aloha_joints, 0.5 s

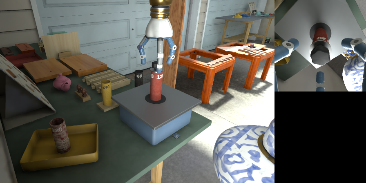R joints -11 13 4 98 -1 69 173, 475 104 143, 0 0 -100, -93 -37 0, 88, tips 0 -52 147, 45 25 146, -45 26 146. Torso joints 505. Camera 39 538 357, 69 -55 -47, -62 -78 0
[-0.191, 0.230, 0.063, 1.703, -0.012, 1.208, 3.015, 0.62, 0.000, -0.052, 0.147, 0.045, 0.025, 0.146, -0.045, 0.026, 0.146, 0.505]

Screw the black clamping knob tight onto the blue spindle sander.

[-0.178, 0.176, 0.081, 1.621, -0.020, 1.326, 2.824, 0.62, 0.000, -0.052, 0.147, 0.045, 0.026, 0.146, -0.045, 0.026, 0.146, 0.505]
